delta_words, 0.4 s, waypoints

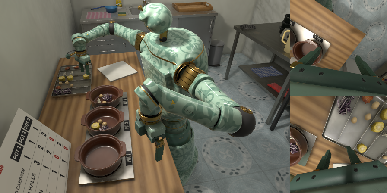R -404 666 1176, 0 100 -1, -76 1 65, 50. L 11 541 455, 0 100 0, 45 0 -89, 110. Base. Camera 794, -1 60 80, 100 1 0

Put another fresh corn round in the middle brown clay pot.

R left 30 down 13 away 89 ccw 6 L right 0 tipaway 0 B500500500
